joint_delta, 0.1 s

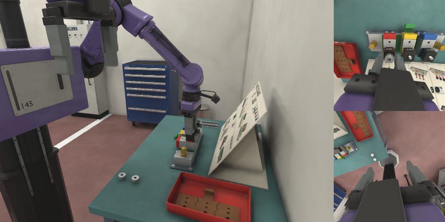R joints 145 23 60 83 99 117 -171, 478 -105 424, 0 0 -100, 0 -100 0, 94. L joints 137 -11 -17 99 42 -52 168, 518 301 125, 0 0 -100, -2 100 0, 34. Torso joints 798. Base. Camera 773 -366 468, -44 82 -35, 88 47 -2

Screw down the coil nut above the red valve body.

L500501501500498500496493 B500500500
